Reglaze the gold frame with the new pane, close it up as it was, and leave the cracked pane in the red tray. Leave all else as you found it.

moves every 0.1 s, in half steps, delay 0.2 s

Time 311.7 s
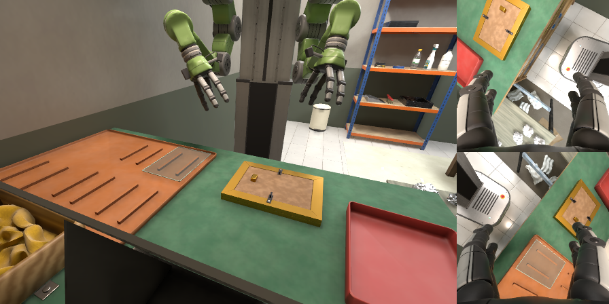C527 R490547426545588482527467409126t518426647i518574647m482574647r482426647e489522503 L572540421478593472484525596126t518574647i518426647m482426647r482574647e585529499

hold
R500504502 L500504502
R500518502e500518500 L500518502e500518500
R500536500e500536500 L500536500e500536500
R500548500e500546500 L500548500e500548502
R500550500e500548502 L500552502e500550502
R500546502e500548502 L500546502e500548502
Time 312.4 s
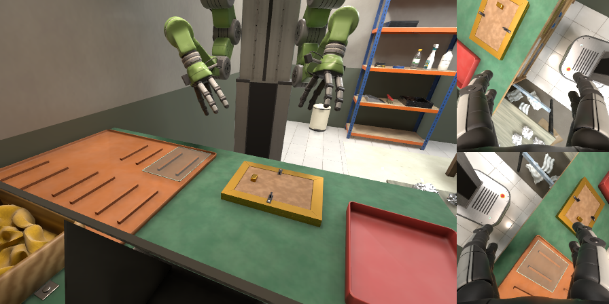C527 R490554426545587482527467409126t518426647i518574647m482574647r482426647e489529503 L572548421478593472484525596126t518574647i518426647m482426647r482574647e585535499

R500538502e500544500 L500538500e500542498
R500524502e497532496 L500526500e501530496
R500510500e500514498
L500500502
R500500502e500500500 Le500500500
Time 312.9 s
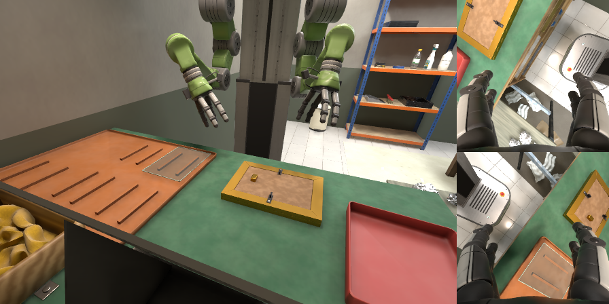C527 R490562426545587482527467409126t518426647i518574647m482574647r482426647e489538503 L572556421478593472484525596126t518574647i518426647m482426647r482574647e585545499

Re500502502
hold
B500497503
B502488516
B506474534
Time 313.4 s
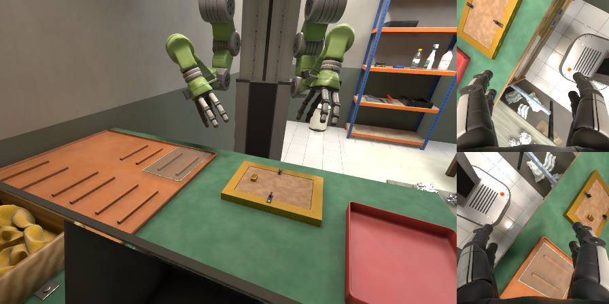C527 R490562426545588482527467410126t518426647i518574647m482574647r482426647e489538503 L572556421478593472484525596126t518574647i518426647m482426647r482574647e584545499

B508464547
B508463548
B507470539
B504483522
hold
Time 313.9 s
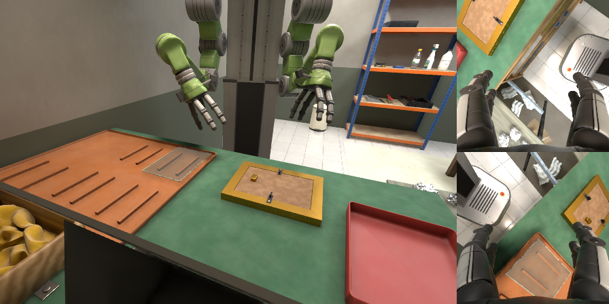C527 R485563419548587489540467414126t518426647i518574647m482574647r482426647e474538494 L567556426483594469470525592126t518574647i518426647m482426647r482574647e569545505

hold
hold
hold
hold
hold
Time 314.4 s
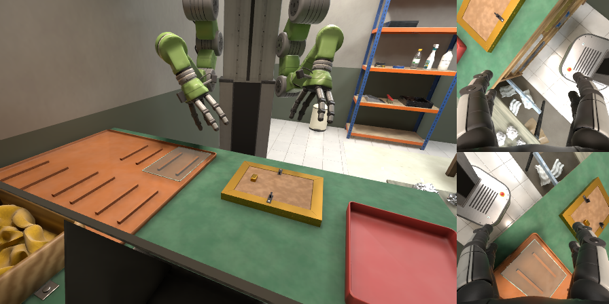C527 R488562419547588489542468415126t518426647i518574647m482574647r482426647e473538494 L570556426482593469469525592126t518574647i518426647m482426647r482574647e568545505

hold
hold
hold
Rt500499500i500501500m500501500r500499500
Rt500494497i500507497m500507497r500493497
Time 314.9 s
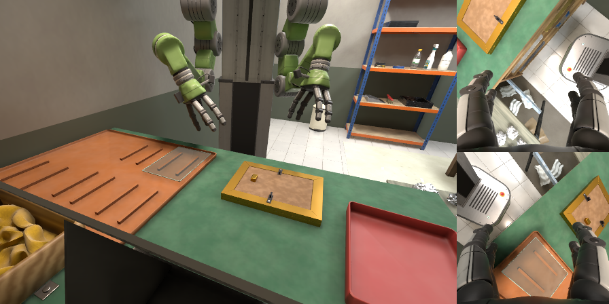C527 R486562419547587489541467415126t518426647i518574647m482574647r482426647e473538494 L568556426483593469469525592126t518574647i518426647m482426647r482574647e568545505

Rt500484490i500516491m500516491r500484491
Rt500477484i500523485m500523485r500477485
Rt500480484i500522485m500522485r500478485
Rt500488489i500515489m500515489r500485489
hold
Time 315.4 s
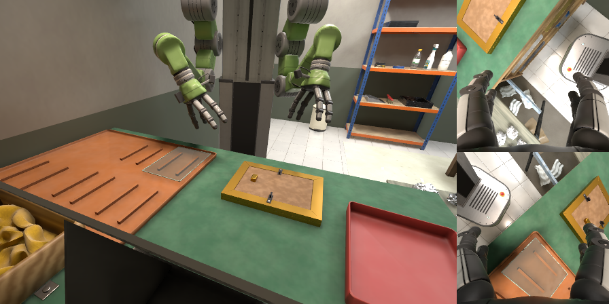C527 R486562419547587489541467415126t518404632i518595634m482595634r482405634e473538494 L568556426483593469469525592126t518574647i518426647m482426647r482574647e568545505

hold
hold
Lt500501498i500491496m500491496r500500499
Lt500494502i500490495m500490495r500491503
Lt500478507i500491496m500491496r500486505
Lt500478506r500486504
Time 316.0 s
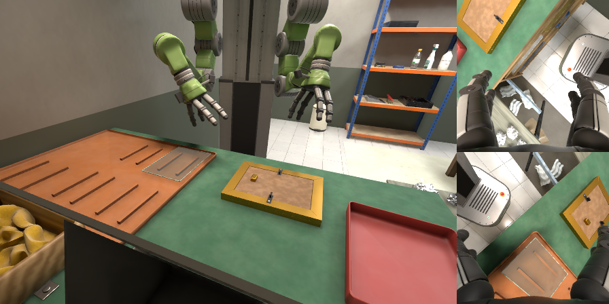C527 R486562419547587489541467415126t518400627i518602629m482602629r482398629e473538494 L568556426483593469469525592126t518573646i518420644m482420644r482572647e568545505

Lt500478505r500486503
Lt500477503r500486503
Lt500477501r500486502
Lt500477500r500485501
Lt500482499r500485501
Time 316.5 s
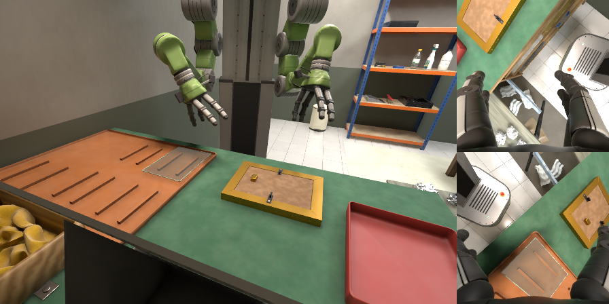C527 R486562419547588489541467415126t518400627i518602629m482602629r482398629e473538494 L568556426483593469469525592105t518536654i518415642m482415642r482551653e568545505

Lt500486498r500486500
Lr500486499
Lt500495498r500486499
L504502501500500498500t500501500i500499500m500499500r500498500
R505500495495496507500 L527512502504500487500t500501500r500498500
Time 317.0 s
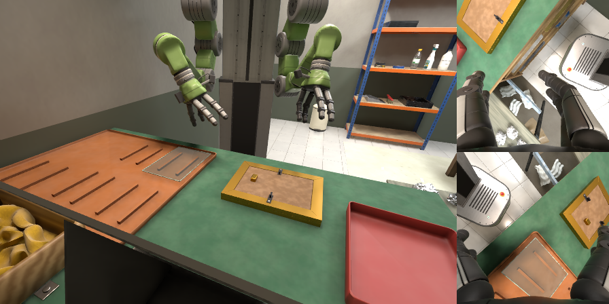C527 R486562419547588489541467415126t518400627i518602629m482602629r482398629e473538494 L568556426483593469469525592085t518516652i518415642m482415642r482531653e568545505

R513500490492490511500 L557524501510502472500t500500499r500498500
R518498485488488516500 L585538503516502457500t500499500i500499500m500499500r500498500
R520498483487486520500 L604544506520504446500t500499500r500498500
R523500480485482522500 L614538515527506441500t500498500r500498500
R525500478484480525500 L619530522533506438500t500499500i500499500m500499500
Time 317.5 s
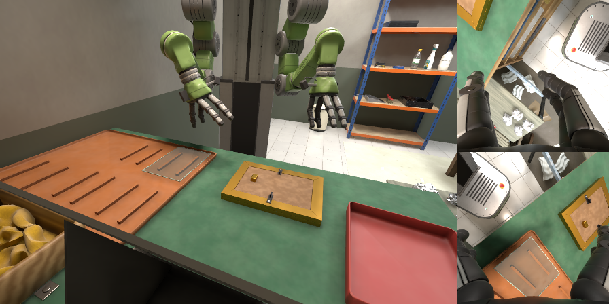C527 R489563415538592486552467422126t518400627i518602629m482602629r482398629e473539492 L586564427510597479478523595087t518515652i518413641m482413641r482526652e568543504

R525498478482480525500 L616518531541504437500t500501500r500498500e507504483
R525494478483478523500 L611504538547504436500t500501500r500498500e507506479
R527492476485476521500e503500491 L601488541551502440500r500498500e507498479
R526492474485474519500 L590476543554500443500r500498500
R528488473487472518500 L575466543559498447500i500499500m500499500r500498500
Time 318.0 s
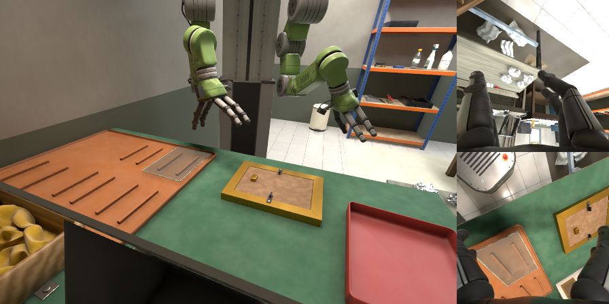C527 R496562409520596478574471439126t518400627i518602629m482602629r482398629e473539489 L618567435560579513488494599086t518515652i518413642m482413642r482524652e570543499

R528488473488470516500 L563458541561496450500r500498500
R528488473490468514500 L548450539561494452500r500498500
R526488474490468514500 L536448537564490454500r500498500
R526490474492468513500 L523448533566488457500t500499500r500498500
R528492471492468511500 L512448528567486459500r500498500
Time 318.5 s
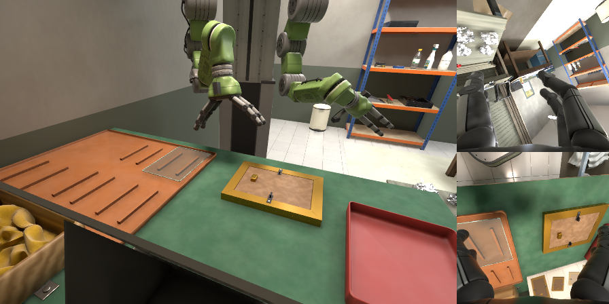C527 R503559400513596473591478466126t518400627i518602629m482602629r482398629e476537482 L634554447584529547471450582086t518515652i518413641m482413641r482521652e570541493

R528494473493468509500 L500452524567486461500r500498500
R526494474493466509500 L491456520567484461500r500498500
R526496474493466509500 L482462513567482463500t500501500
R526498474495466509500 L475466508568482465500r500498500
R526500474497466509500 L467472499568480465500
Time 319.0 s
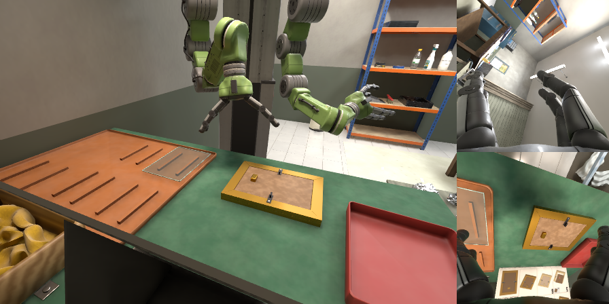C527 R511558392511595472599487497126t518400627i518602629m482602629r482398629e480535474 L634540452575466557440429537085t518514652i518413641m482413641r482518652e571543490

R524500474497466509500 L462478492567480463500t500499500r500498500
R524502474497464509500 L457488484568478465500e495526507
R526504474497464509500e514486474 L450494477568478465500
R527504476499466508500 L445502470565478464500
R524504474499466508500 L440510467563478462500t500501500i500499500
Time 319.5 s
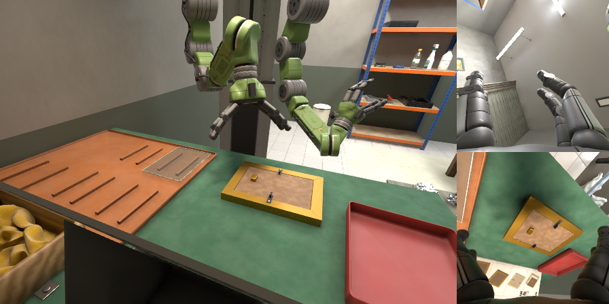C527 R518559384512596474595496530126t518400627i518602629m482602629r482398629e484532465 L623534448547417531418446482085t518514652i518413641m482413641r482516652e570548492

R522510474499466508500 L437522461563476460500
R524510474501466508500 L435530455562476458500
R524510474503466508500 L432542452560476456500i500499500
R522512474503466508500 L430552452556476455500t500499500i500499500
R523514476505466509500 L428562452555478451500
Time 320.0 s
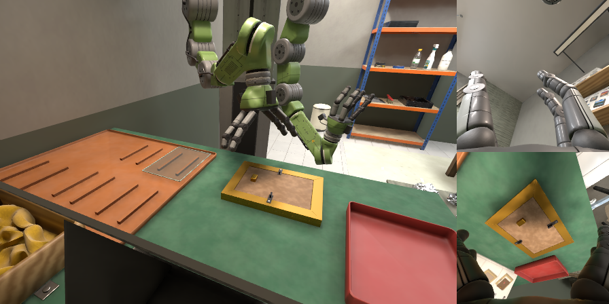C527 R525562377512597480581503559126t518400627i518602629m482602629r482398629e488527456 L605541435510402484416500446086t518515652i518413641m482413641r482516652e567551495

R525516476507468509500 L428572454553478447500i500499500
R525516476508468511500 L429584460550480444500i500499500m500499500
R523518476508468511500 L428592466548484444500t500501500i500499500
R521518477510470511500 L427600475546488444500
R517516481509474509500 L429602485542490445500i500499500m500499500
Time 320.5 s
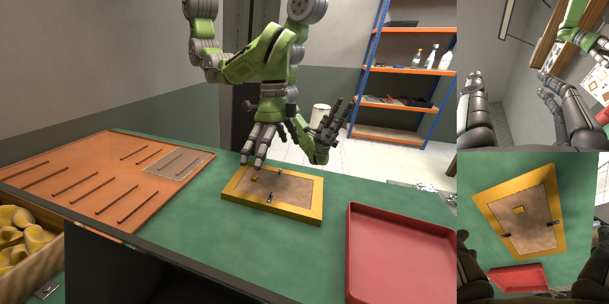C527 R531567370507599491558504581126t518400627i518602629m482602629r482398629e495520445 L584562423475424440443562446087t518514652i518411640m482412640r482516652e562553496

R514514486507478507500 L435596496537494450500i500499500m500499500
R512512488505482505500 L442586505530498457500t500499500
R509506491505486503500 L458564506521500468500i500499500
R505504495503492504500 L470544505515502478500i500499500m500499500
R502502498500496502500 L484520502508502489500m500499500
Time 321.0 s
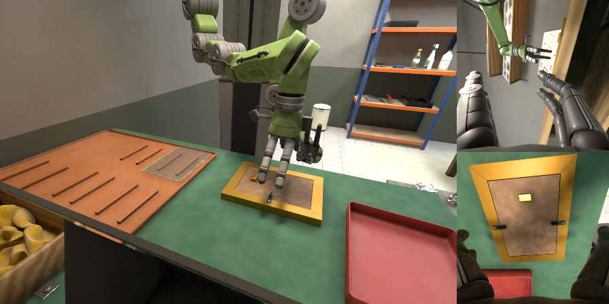C527 R535571366501600500541500591126t518400627i518602629m482602629r482398629e501512435 L568587421454460421478592467087t518514652i518411640m482413641r482516652e557552497

L494506503503500495500t500501500i500499500
Li500499500
R498498502 Lm500499500
Li500499500m500499500
L500498500t500499500i500499500
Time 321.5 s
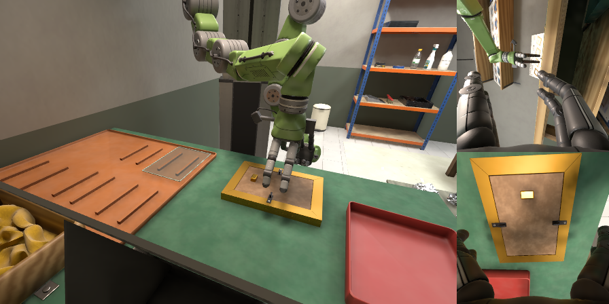C527 R535572365500600500539500592126t518400627i518602629m482602629r482398629e501512435 L566590421452466419483594470088t518515652i518411640m482413641r482516652e555552497

hold
Li500499500m500499500
Li500499500m500499500
Lt500501500
Li500499500
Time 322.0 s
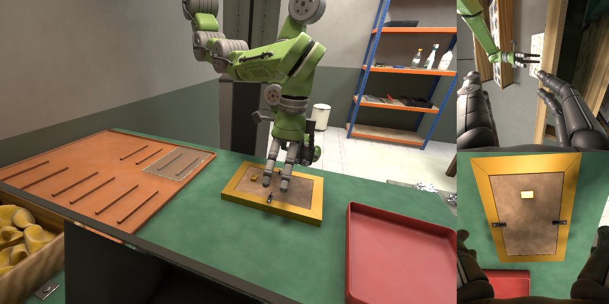C527 R536571365500600500539500592126t518400627i518602629m482602629r482398629e501512435 L566590421452466419482594470088t518514652i518410639m482412640r482516652e556552497

Li500499500m500499500
Lm500499500
Li500499500
L499498504t500499500i500499500
R497498505 L497498505m500499500
Li500499500m500499500
L498498502t500501500i500499500
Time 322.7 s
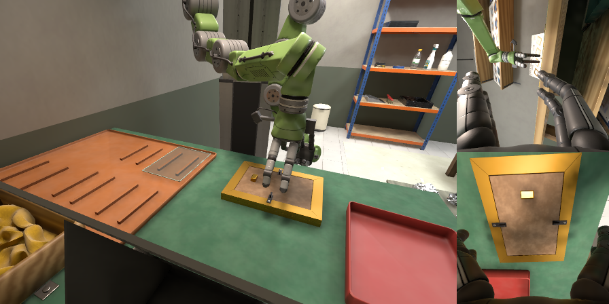C527 R536571365500600500539500592126t518400627i518602629m482602629r482398629e501512435 L566590421452466419482594470090t518515652i518409638m482413641r482516652e555552497

Lt500501500
Li500499500m500499500
R494512499 Li500499500m500499500
R485538496500498500500 Lt500499500
R481552497 Li500499500
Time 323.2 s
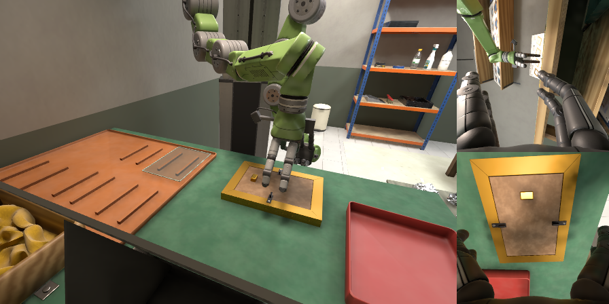C527 R535572365500600500539500592126t518400627i518602629m482602629r482398629e501512435 L566590421452466419482594470092t518515652i518407637m482412641r482516652e555552498

R488550500500498500500 Li500499500m500499500
R494540501 Lt500501500m500499500
R498534502 Lt500501500i500499500
R498522502 Li500499500
R498508502 Lm500499500
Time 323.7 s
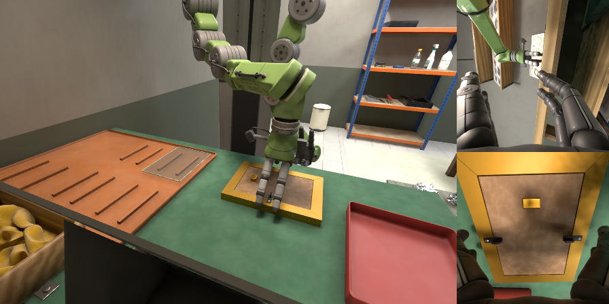C527 R532585364499600500538500592126t518400627i518602629m482602629r482398629e500516434 L566590421452466419483594471092t518515652i518407637m482411640r482516652e555552498

R498500502 Lt500499500i500499500m500499500
Li500500499
hold
Rt500506505i500494504m500494504r500506504 Lt500501500i500499500m500499500
Lt500501500i500499500m500499500
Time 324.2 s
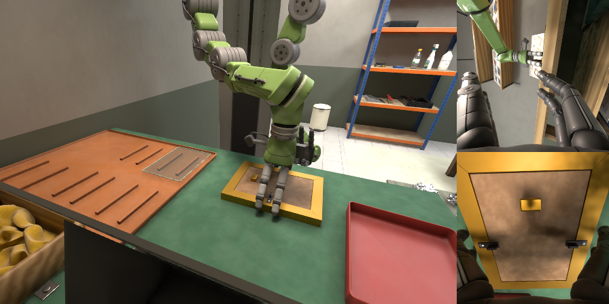C527 R532586365500600500538500592126t518400627i518602629m482602629r482398629e500517434 L566590421452466419482594470089t518514652i518409639m482412641r482516652e555552498

Rt500505505 Li500499500
Rt500499500r500499499 Li500499500
R501500506500506500500t500507504i500490507m500490507r500510507 Lt500499500m500499500
R506500513500516500500t500515508i500478512m500478512r500523513 Li500499500m500499500
R512500523500528500500t500523511i500469515m500468515r500534516 Li500499500
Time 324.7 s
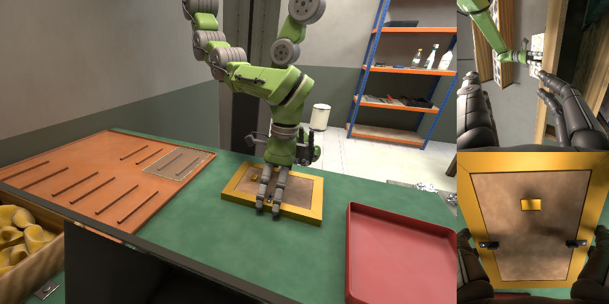C527 R533586365500600500539500592126t518403631i518596633m482597632r482402631e500517434 L566590421452466419482594470092t518515652i518407638m482412641r482516652e555552498

R514502528500536500500i500470514
R515502532500538500500r500532515 Lt500501500i500499500m500499500
R515504532500540500500 Li500499500m500499500
R515504530500540500500r500531514
R515504530502540500500 Li500499500
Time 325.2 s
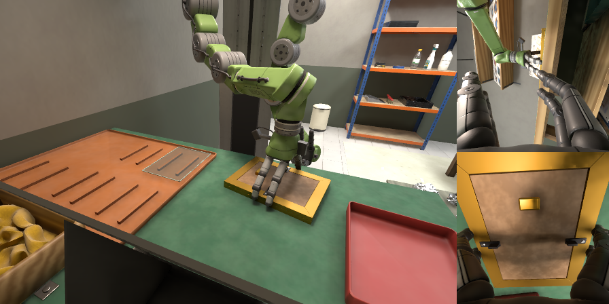C527 R536586371500600499565500576126t518405632i518594634m482595633r482405633e500521439 L566590421452466419482594470092t518515652i518407638m482412641r482516652e555552498

R515504530502540500500 Lt500499500i500499500m500499500
R517504532500542500500 Lm500499500
R517504532500542500500 Li500499500
R515504532502540500500i500472513r500529514 Lt500501500i500499500
R515504530502540502500 Lt500501500m500499500
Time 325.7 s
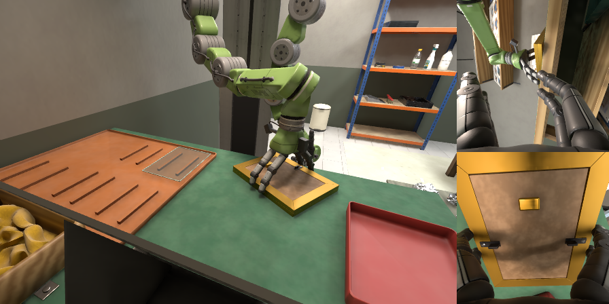C527 R541586378500600499587500549126t518406632i518594634m482595634r482405633e501525444 L566590421452466419483594470092t518514652i518406637m482411640r482516652e555552498

R515504532502542500500 Li500499500m500499500
R515506532502542500500i500473513m500471514r500528514 Li500499500
R515506532502542500500
R513506532502542500500 Lt500499500i500500501m500499500
R513506530500540500500i500474513m500472514r500527513 Li500499500m500499500
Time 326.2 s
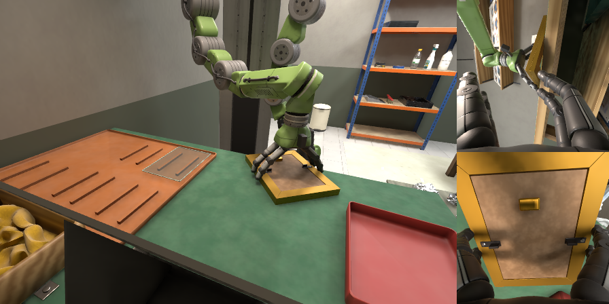C527 R545585385500600500599500515126t518406632i518594634m482595634r482405634e502528449 L566590421452466419482594470095t518515652i518404635m482412641r482516652e555552498

R513506530502540502500 Li500499500
R513506532502540502500 Lt500501500i500501501
R515506530502538502500 Lt500501500i500501501m500499500
R513506530502538500500 Li500502502m500499500
R510506527500534500500t501520510i500473513m500470514 Li500499500
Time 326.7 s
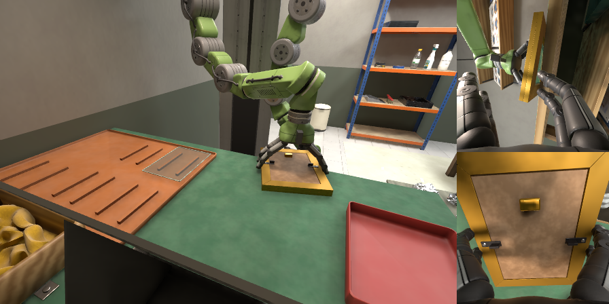C527 R550585391500600500598500480126t518406632i518595634m482595633r482406634e503530453 L566590421452466419482594470094t518515652i518405636m482412641r482516652e555552498

R508506523502526500500 Lt500499500
R504506516502516500500 Li500499500m500499500
R502506510 Li500499500m500499500
Ri500474513r500525513
R501506506502504500500 Lt500501500i500501501
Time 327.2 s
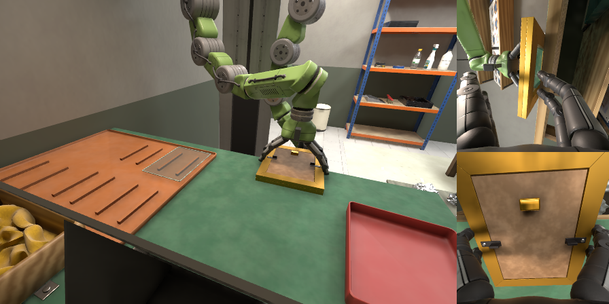C527 R551585395500600499593500462126t518406632i518594634m482595634r482406634e504531455 L566590421452466419483594470093t518515652i518406636m482411640r482516652e555552498

Li500499500m500499500
R499506506 Li500499500m500499500
hold
Lt500499500
Li500502502m500499500
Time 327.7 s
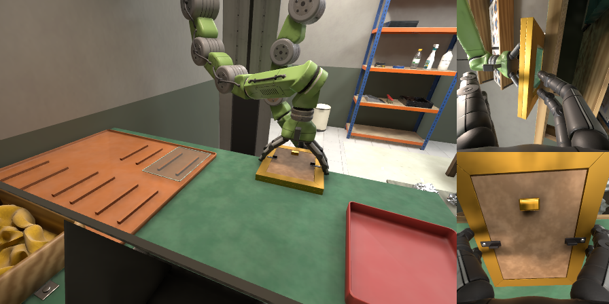C527 R552585395500600500592500462126t518406632i518594634m482595634r482405634e504531454 L566590421452466419483594470094t518515652i518406636m482411640r482516652e555552498

Li500502502m500499500
hold
R499502506t501510506i500488507m500486508r500513507 L495498497t500501500i500500499
R499496506t500500499i500500501m500500501r500500501 L490498489m500499500
R494484503t500499499i500501499m500501499r500499499 L487498484i500499500m500499500
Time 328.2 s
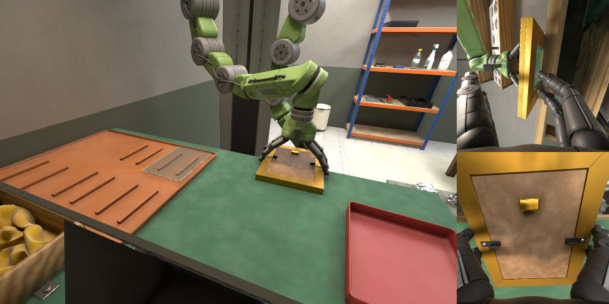C527 R552585395500600500592500461126t518406632i518594634m482595634r482405634e504531455 L566590421452466419483594470091t518515652i518407637m482412641r482516652e555552498

R488468500500500500500t500498498i500501499m500501499r500498499 L485498482i500499500
R469468493500498500500t500497498i500502499m500502499r500497498 L485500482t500499500
R443480484500496500500t500495496i500505496m500505496r500495496e472494500 L483500482i500499500m500499500
R437496483500496500500i500505497m500505497r500496497e468498503 L485498482502498500500m500499500e510498511
R448510488t500497498i500504497m500504497r500496497 L485498482
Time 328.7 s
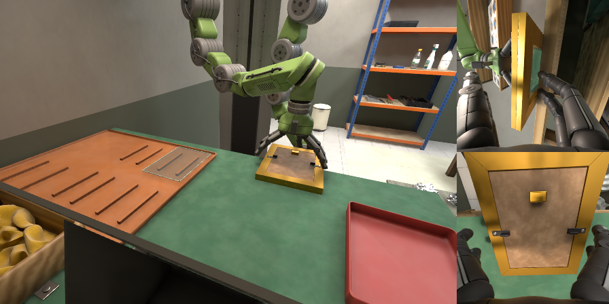C527 R545580394500600500593500462126t518402629i518598632m482598632r482402632e500530455 L562590415452465420482594470090t518515652i518409638m482412640r482516652e559551500

R470514501 L485500482t500501500
R492508513i500501499 L485498482i500501501m500499500
R505506521500498500500 L487498482m500499500
R512502524 L487500484500498500500i500501501
R515498520 L490500487t500499500i500499500
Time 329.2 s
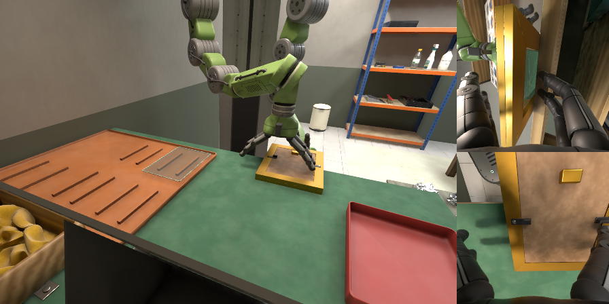C527 R539582394500600500593500464126t518399627i518602629m482602629r482398629e496532457 L558590410452466419483594471091t518515652i518408638m482411640r482516652e562552502

R517500516 Lm500499500
R518500511i500501499
R519500507 L498498500
R515494506 Lt500501500
R505484507
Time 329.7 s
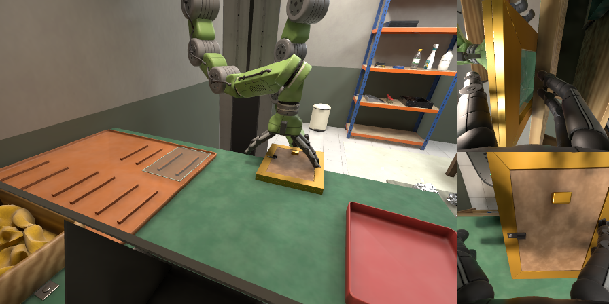C527 R543582397500600500593500464126t518399627i518602629m482602629r482398629e497533459 L557590408453466419483594471090t518515652i518409638m482410639r482516652e563552502

R515482506 Lr500501500
R543488504
R567496504 Lt500499500
R578498504
R571502503
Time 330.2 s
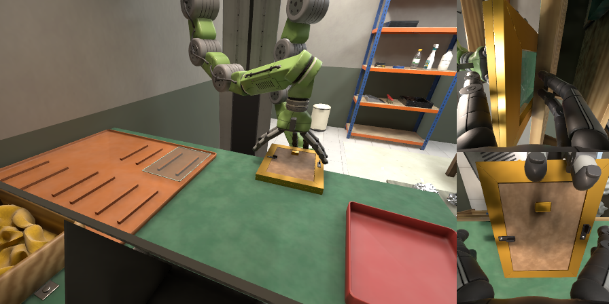C527 R552580398500600500593500464126t518399627i518602629m482602629r482398629e504530456 L557590408453466418483594471091t518515652i518409638m482410639r482516652e563552503

R559506501
R534510497 Lt500501500
R508510489
R491508483
R485502480
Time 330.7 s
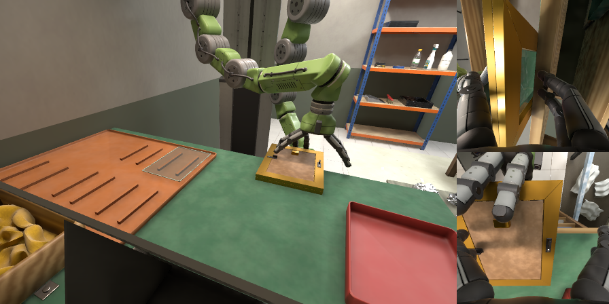C527 R565582397499600501593501464126t518399627i518602629m482602629r482398629e512526452 L557590408453466418483594471091t518515652i518409638m482410639r482517652e563552503

R481502485 Lt500499500
R480500487
R478500491
R479500495
R484498498 Lt500501500
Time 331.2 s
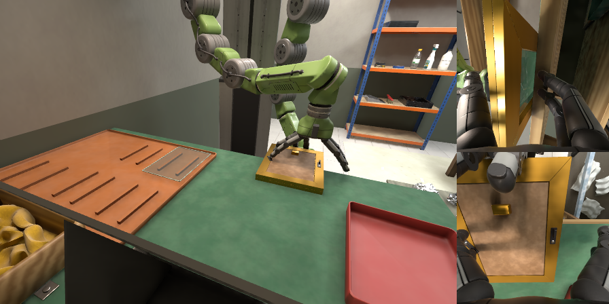C527 R561582393500600500593500464126t518399627i518602629m482602629r482397628e510526450 L557590408453466419483594471090t518515652i518409638m482410639r482517652e563552503

R490496500
R496492501r500499499
R502484502
R495478509 Lt500499500
R475478522
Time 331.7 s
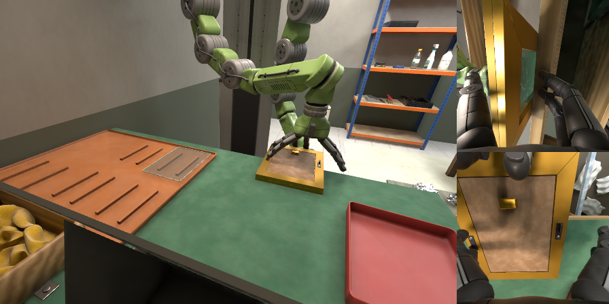C527 R559580392500600500593500464126t518399627i518602629m482602629r482398629e509526450 L557590408453466419483594471091t518516652i518409638m482410639r482517652e563552503

R464484528
R467488525
R478492517 Lt500501500
R489496510
hold
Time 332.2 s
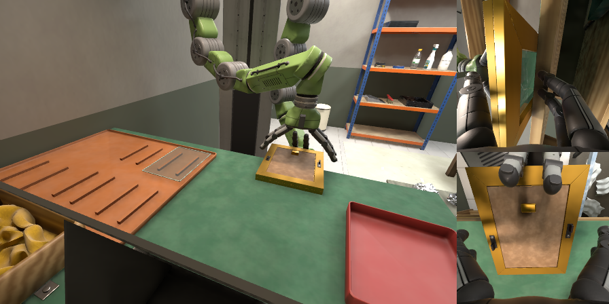C527 R553577398501600500593499464126t518399627i518602629m482602629r482398629e504529456 L557590408453466419483594471090t518515652i518409638m482410639r482516652e563552503

hold
R500498502 Lt500499500
hold
hold
hold
R502498512508500497500t500506505i500493504m500494504r500506504 L497484496t500501500
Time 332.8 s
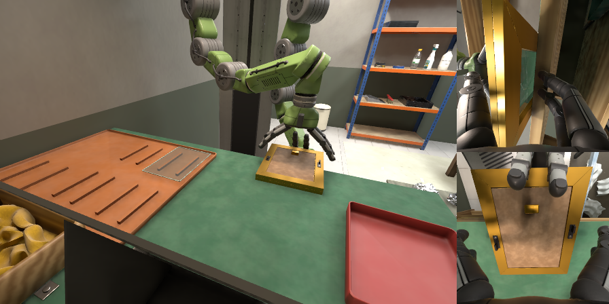C527 R553576398500600500593500464126t518399627i518602629m482602629r482398629e504529456 L557590408453466419483594471090t518515652i518409638m482410639r482516652e563552503

R508496523515502494500t500511510i500487508m500488508r500513508 L497470492498502500500
R509494531519502493500t500512510i500487509m500487508r500513508 L497468494
R509492531521500493500t500512509i500488508m500488507r500512507 L497470494
R508494529521500493500t500506504m500491506r500510507 L495470497t500499500
R508496525517500493500t500505503i500493504r500505503 L496476499
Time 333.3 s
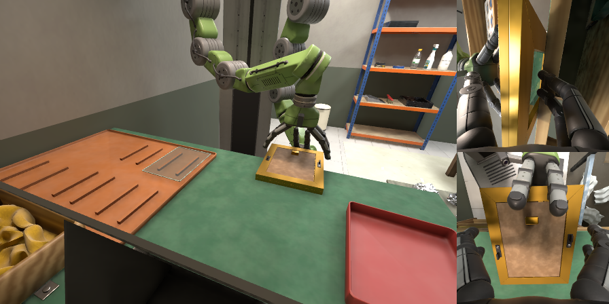C527 R555576404505599513593500463126t518412638i518588638m482589637r482411637e504527454 L557584407453466419483594471091t518516652i518409638m482410639r482516652e562551506

R503502518511500494500t500504503i500494504m500496503r500504503 L498476500
R502504510506500497500m500495503r500504503 L498478502
R499504506t500503502 L499484504t500501500
Rt500504501i500492503m500491504r500507503
Rt500501501i500499500m500499501r500501501
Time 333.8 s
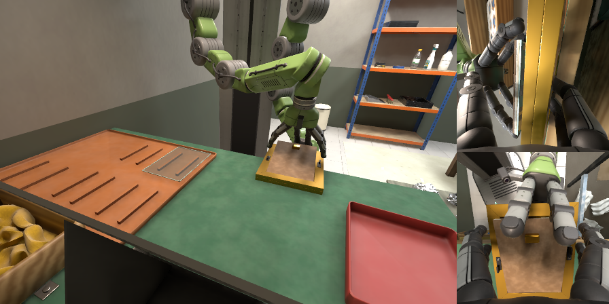C527 R557576408508597522593500463126t518419643i518580643m482581642r482419643e504527453 L556579407452466419482594470091t518516652i518409638m482410639r482517652e560549509

Rt500503501i500494502m500495502r500507503
Rt500508503i500489504m500489504r500512505 Lt500499500
Rt500499500i500503499m500502499r500498499 Lt500498500
hold
Rt500495498
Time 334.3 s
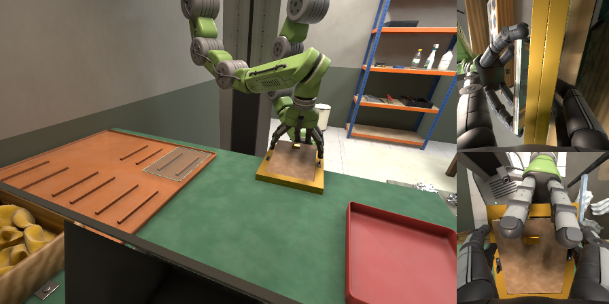C527 R557576408508597522593500463126t518425645i518571647m482572646r482428647e504527454 L556579407452466419482594470092t518516652i518409638m482410639r482518653e560549509

Lt500500499
Li500498499
hold
Lt500497499
Lt500495499i500498499
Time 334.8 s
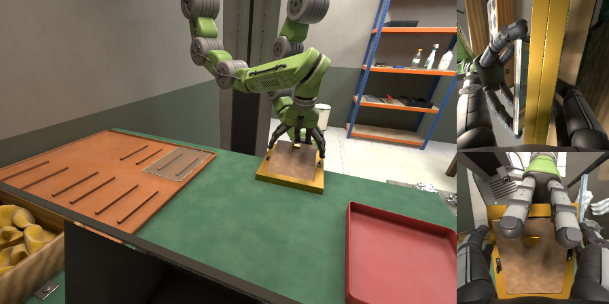C527 R557576408508597522593500463126t518420643i518579644m482580643r482420643e504527454 L556579407452466419482594470093t518517652i518408638m482410639r482518653e560549509

Lt500493498i500499500
Lt500493498i500499500
Li500499499
Li500500499
Lt500502501i500498499
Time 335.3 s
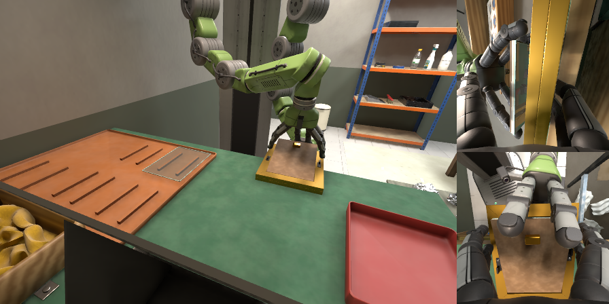C527 R557576408508597522593500463126t518420643i518579644m482580643r482420643e504527454 L556579407452466419482594470089t518510650i518406636m482410639r482517652e560549509

Lt500506502i500498499r500498499
Lt500509502i500498498
Lt500509502i500498499r500498499
Lt500505501i500500499r500497499
Lt500498500i500503502
